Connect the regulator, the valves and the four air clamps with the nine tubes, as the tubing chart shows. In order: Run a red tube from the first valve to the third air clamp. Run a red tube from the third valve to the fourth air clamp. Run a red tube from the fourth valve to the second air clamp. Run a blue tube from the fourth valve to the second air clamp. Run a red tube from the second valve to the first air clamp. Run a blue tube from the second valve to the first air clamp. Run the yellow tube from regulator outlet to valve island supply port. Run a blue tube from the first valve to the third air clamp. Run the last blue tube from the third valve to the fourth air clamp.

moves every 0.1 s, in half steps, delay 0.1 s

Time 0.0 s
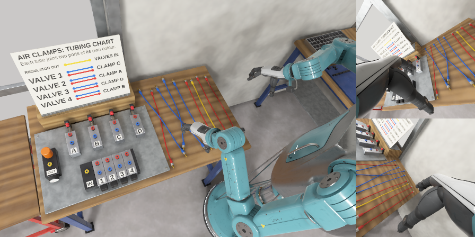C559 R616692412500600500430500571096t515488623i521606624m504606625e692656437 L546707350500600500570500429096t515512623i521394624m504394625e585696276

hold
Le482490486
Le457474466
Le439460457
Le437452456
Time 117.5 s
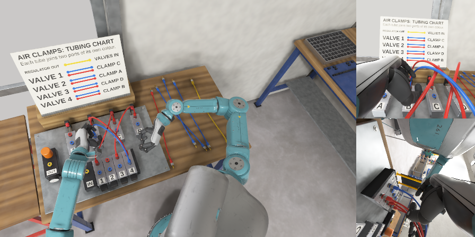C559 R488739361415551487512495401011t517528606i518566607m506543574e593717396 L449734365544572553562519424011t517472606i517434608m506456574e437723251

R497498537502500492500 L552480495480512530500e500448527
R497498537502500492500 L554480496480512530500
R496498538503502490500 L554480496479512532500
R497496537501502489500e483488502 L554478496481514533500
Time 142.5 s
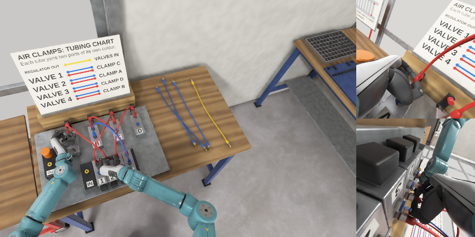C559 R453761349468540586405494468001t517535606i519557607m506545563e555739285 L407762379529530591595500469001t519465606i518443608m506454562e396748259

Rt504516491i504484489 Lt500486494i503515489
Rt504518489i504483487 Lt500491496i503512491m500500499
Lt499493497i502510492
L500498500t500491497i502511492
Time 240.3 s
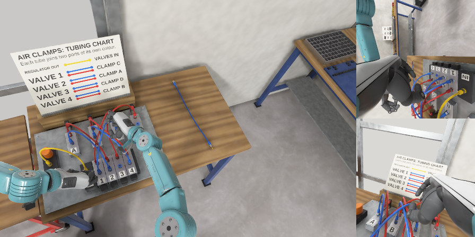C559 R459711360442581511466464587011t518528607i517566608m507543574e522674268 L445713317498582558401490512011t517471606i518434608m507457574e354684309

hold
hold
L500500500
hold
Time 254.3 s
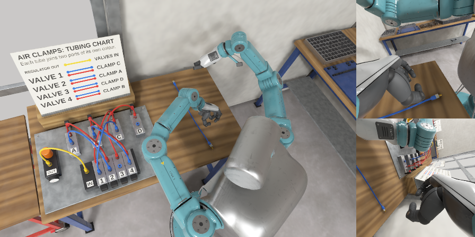C559 R552710451476587543416503446011t518528607i517566608m507543574e637709434 L574746393525587457418496443011t517471606i518434608m507457574e507710338

hold
hold
hold
hold
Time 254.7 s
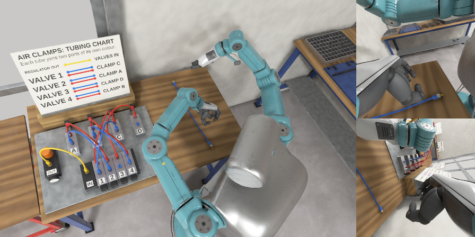C559 R552710450476587544416504446011t518528607i517566608m507543574e637709434 L573746392525587457418496443011t517471606i518434608m507457574e507710338

hold
hold
R488540514500502500500 L503516495500502500500
R476580526500504500500 L505534489500504500500
R470600532 L504544488500504500500
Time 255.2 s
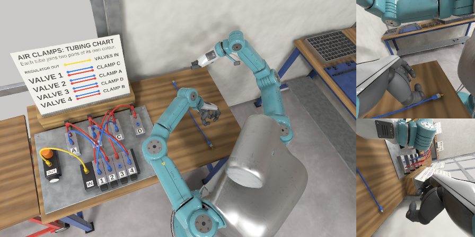C559 R550718453476587544415504447011t518528607i517566608m507543574e637713434 L574749391525587457417496444011t517471606i518434608m507457574e506712338

R470596532500504500500 L504542488500504500500
R470596532 L505540487500506500500
R470598532502504501500 L506542488500506500500
R470598532502504501500 L506542488500504500500
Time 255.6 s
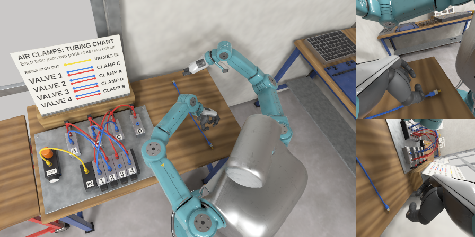C559 R543738460478587544414504449011t518528607i517566608m507543574e635721433 L575758388523587456415496447011t517471606i518434608m507457574e506717337

R471596530500504500500 L505540487500504500500e499518497
R471594530500504500500 L505540487500506500500e502518496
R470596532502504501500 L504542488e502520496
R470596532502504501500 L506542488500504500500e502524496
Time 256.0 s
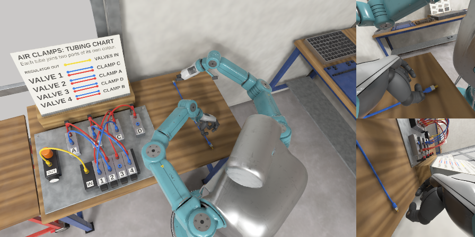C559 R538756466479587545413504452011t518528607i517566608m507543574e630729431 L576765386522587455413496450011t517471606i518434608m507457574e507722336

R474590529500504500500 L505538487500504500500e502524496
R484558519 L504524493e503514499
L501508498500502500500e503502499
hold
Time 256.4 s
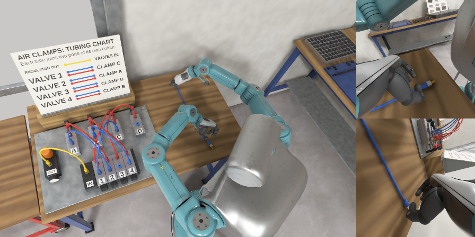C559 R533772471480587545412504453011t518528607i517566608m507543574e625734430 L576772384521587455412496452011t517471606i518434608m507457574e507725336

hold
hold
R490520515502502501500 L506520485
R484538528 L513540471499500497500
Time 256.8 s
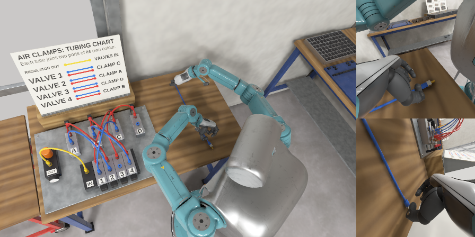C559 R533773472480586546411504454011t518528607i517566608m507543574e624734429 L577773383521587455412496452011t517471606i518434608m507457574e507725336

R485544524 L512544472
R492534516 L506534485
R496524507 L504522493e503522495
R499514502t500503500i500497500 L501514498t500498500i500503500e505522496
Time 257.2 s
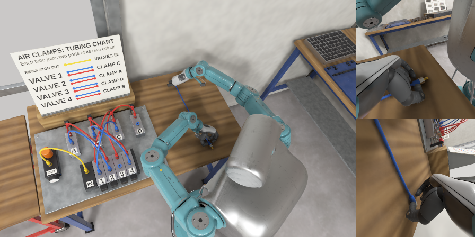C559 R531780476480586546411504454011t518528607i517566608m507543574e619736428 L579781379522586454412497452011t517471606i518434608m507457574e506731333

R500508500t500505500i501495500 L500510500t500495500i500505500
R502508501 L499508502
R502508501i501495500 Li500504500
Ri500495500 Li500504501
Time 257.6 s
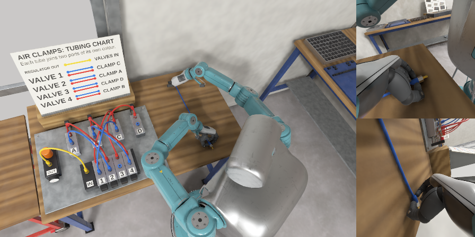C559 R530781476479586546411503454005t518532607i518561607m507543574e619737428 L579781379522586455412498452004t517467606i518439607m507457574e507733333

Rt500502499 Lt500499500i500504501
Rt500501500i500496501 Lt500503500i500504501
Rt501505497i501495498m500500499 Lt501495497i501506497m500500499
R504506502t502512493i503488493m500500497 L496504498t502486493i503513493m500500497
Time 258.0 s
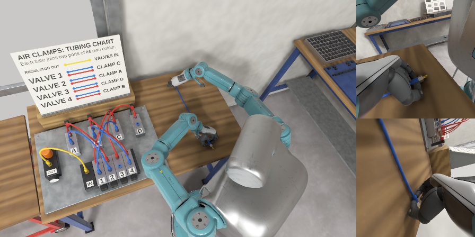C559 R530781475479586546411503454003t517533607i518559608m507543574e619737428 L579781379522586455412498452004t517468606i518442607m507457574e507733333

R504494500t503518488i504483488 L496492500t503479489i504517489
R505480498t502517490i503484489m500500497 L499476502m500500497
R504468497t502518490i501482489m500500497 L500466504t502484492i499514492m500500497
R502464496t502514493i502485492m500500497 L498466504t502489495i501510495m500500497
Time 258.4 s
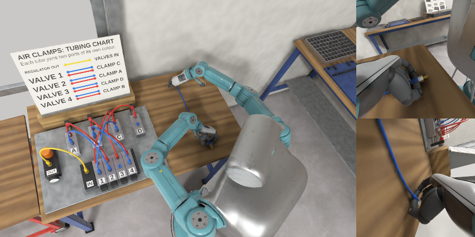C559 R531778475480586546411504454000t518535605i519558607m507543571e620735429 L579779379522586454412497452000t517465605i519443607m507456571e506731333

R499478497t501510495i502489494m500500497 L499478502t501492496i501507496m500500497
Rt501507497i502492496m500500497 L500492500m500500497
R500500500m500500497 L500498500i501508496m500500497
Rm500500497
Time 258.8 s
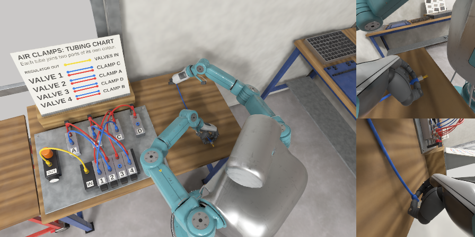C559 R531774475480586546411504454001t518535606i519558608m507543566e621734429 L579775380522586454412497452001t517465606i519443607m507456567e506729334

Lm500500497
R496488498496504503500i501491495m500501498e503490504 L491490500504500502500
R488462492486512509500 L470462498514500507500
R480438487477520515500 L450438497523500512500m500499498
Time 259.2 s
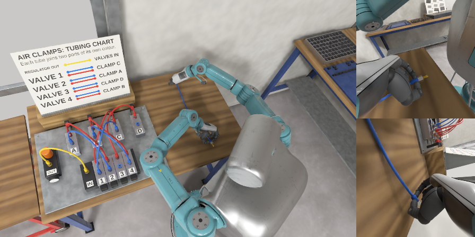C559 R530771474479588544409499458001t518535606i520558608m507544564e621733430 L576771380520589458412497452001t517465606i519443607m507456564e503727332

R474430484471524517500 L441432497527502514500t502491495i501509495
R471432483471524517500 L435438496525502513500t502489494i502511494e448446466
R467436481474524516500 L424446495525502513500t502487493i502512493
R464438479474524516500 L418452494525500513500t502485491i503514491
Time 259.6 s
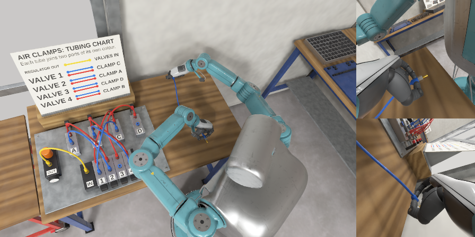C559 R524757470475592529405481476001t518535606i520557608m507544564e619730430 L561759379511597476412498452001t517465606i522443607m507455562e491716325

R463440476473524518500 L413454494527500514500t502483490i500516489
R464440477473524518500 L412456495527502514500t503481489i500517489
R463440476474522516500 L413458494525502513500i503517489
R462442478472522515500t502509495i501489493m500501499 L413460494524502515500e465472441
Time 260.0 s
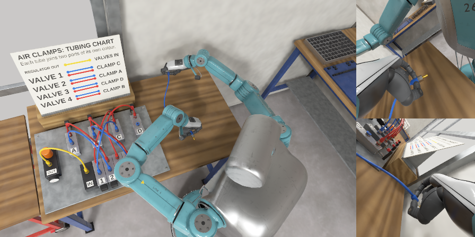C559 R517746465468593517405469495001t518535606i520557608m507544564e615727430 L545750379502600493412499452000t517465605i519443607m507455562e482710313

R463442476471524517500t501507497i500491495 L413460494524500515500
R464442477473524518500t501509496i500489493 L412458495525500513500
R464442477474524516500t501512495i500488492e483484498 L412458495525502513500
R463442476474524516500t501514493i503486491e479482498 L413460494527502514500t503482489i503516489
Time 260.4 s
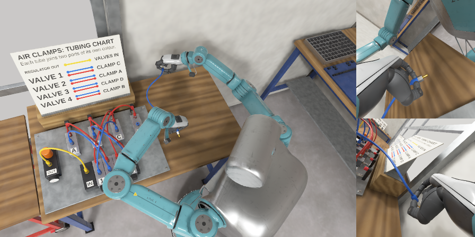C559 R508733460459591505411459519002t518534606i518557608m507545563e611725430 L526742378493599512412499453000t517465606i519443607m507455562e475706300

R461442475474524516500t502516491i503485489e476486494 L413460494527500514500t503486492i503513492m500499499
R463442476473524518500t503517490i499483487e474488493 L412460495527500514500t502490495i501509495
R463444476473524518500t504518490 L412460495524502515500t502492496i502507496
R464444477473524518500 L413460494524502515500
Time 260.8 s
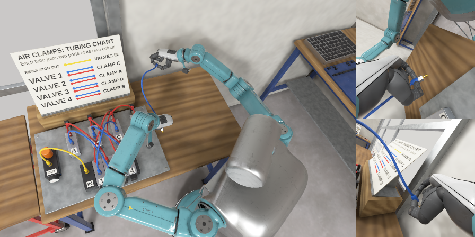C559 R500721455449586495421455542001t518535606i519557607m507545563e605722429 L507733378483593531412500453001t518465606i518443607m507454562e472705288

R465442475474524516500 L413460494525500513500m500500501
R464442475474524516500 L412460495527500514500
R464442475473524518500 L412462495527500514500
R463444476471524517500 L412462495527500514500
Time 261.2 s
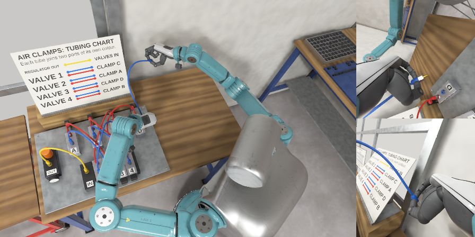C559 R492708449438578489436457564001t519535606i519557607m507545563e598719426 L488724378475584548411500454001t518465606i520442608m507454562e471706279

R463444476472524515500 L412462495527500514500e499500468
R468452479477520513500 L426468496521500511500
R484474487489512508500t502516492i504484489 L457482496512500506500
Rt501513494i503486491
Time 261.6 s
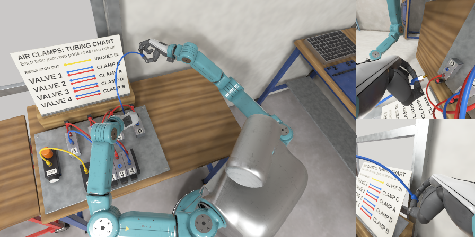C559 R484697444428568486451465580001t519535606i519557607m507545563e590715422 L471716377468572562411500454001t518465606i520442608m507454562e471707274

Rt500509496i502490493m500500499
Rt501507497i502492494
R498500499 L500500500
Rt501507497 B496502499
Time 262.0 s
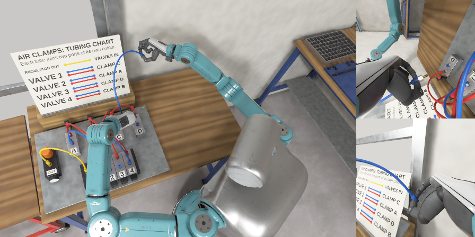C559 R484697444428568487452464580002t519534606i519557607m507545562e591715422 L471716377468572562411500454001t518465606i520442608m507454562e471707274

B485506498
B470510498
B457514497
B450516496
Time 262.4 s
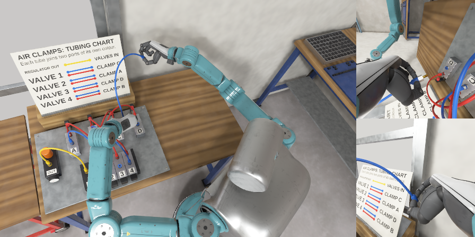C559 R491697434428568487452464580002t519534606i519557607m507545562e597715411 L477716367469572562411500455001t518465606i520442608m507454562e476707264

B448517495
B451517496
B459514497
B471510497
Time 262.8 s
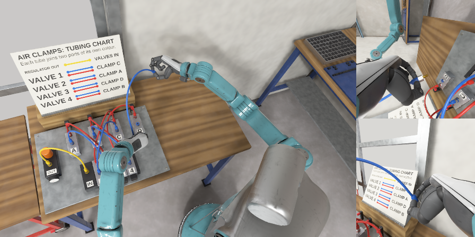C559 R503696415428568488453464581002t519534606i519557607m507545562e608715391 L488716348469571563410500456001t518465606i520442608m507454562e486707245

B485505498
hold
hold
hold
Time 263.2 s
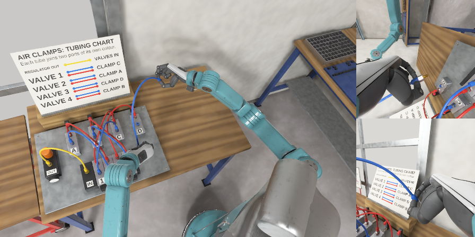C559 R505697412428568488453464581002t519534606i519557607m507545562e610715387 L490716345469572563410500456001t518465606i520442608m507454562e487707242

Lt501493497i501509495
hold
hold
hold
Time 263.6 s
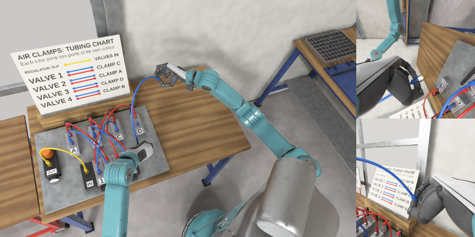C559 R505697412428568488453464581002t519534606i519557607m507545562e610715388 L490716345469572563410500456002t518465606i520443607m507454562e487707242

R487532486490510506500 L486516493507500504500
R475566474479518514500 L470532484516500508500
R466582465474522516500t500508497i502490494m500500501 L460542482520500510500
R468580466474522516500t500507497i502491494 L462540483520500510500
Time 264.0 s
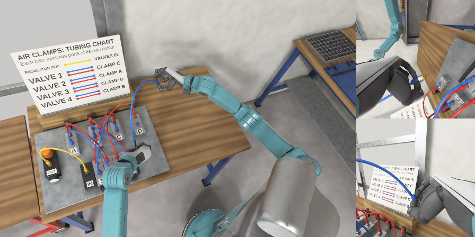C559 R500708408422561488465472589002t519534606i519557607m507545562e608725384 L484721343466564569410500456002t518465606i520443607m507454562e488712236

R470580467474524516500 L464540483520500510500
R469580468474524516500 L462540483520500508500
R468580466474524516500t501508497i500490494e478556451 L462542483520502508500
R468580466474522516500t501507497i500491494e479550449 L463542485520502510500
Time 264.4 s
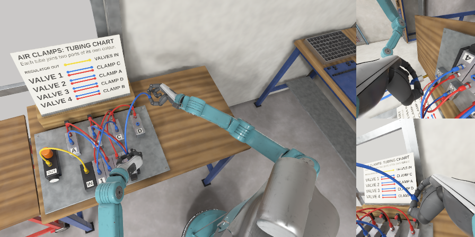C559 R494722402414551491481485597002t518534606i521557607m507545563e604738375 L477728340463553577410500456002t518465606i520443607m507454562e489719228

R469582468477520515500e478546446 L465546489518500509500
R468584475480518512500i501491495e483532455 L467554494514500507500
R468588484487512507500e489516474 L475568505509500505500
R471588492e493500492 L484580519
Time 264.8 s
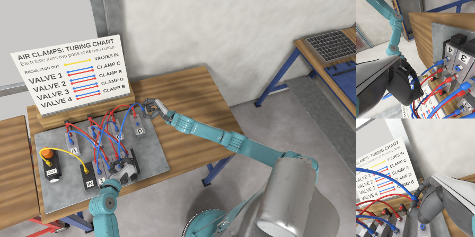C559 R487739396409541496495499600002t518534606i520557607m507545563e600745366 L470738339461541582410500457002t518465606i520443607m507454562e491727225

R476584499e493492501 L490584524
R479570501t501509497i500490494e491488500 L492572520
R488542501t501511495i500488492e492492498 L496544512
R496514500t502513494i502487491
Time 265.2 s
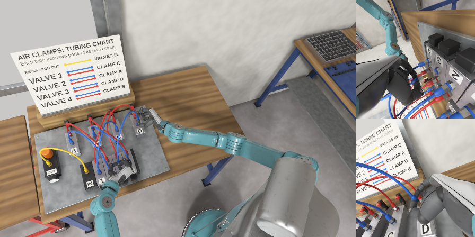C559 R482755395409541497497500600002t518534606i519557607m507545563e598744365 L468754343461540583410500457002t518465606i520443607m507454562e493734230

Rt502512494 L500500500
Rt502508497i498491494m500500499
Ri502492495
hold
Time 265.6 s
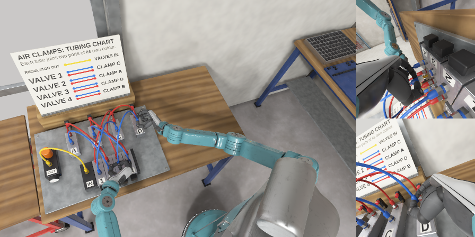C559 R482756395409541497496500600002t519534606i519557607m507545562e598743365 L467755343461540583410500457002t518465606i520443607m507454562e493734230

hold
R499498502 L501498503
hold
hold
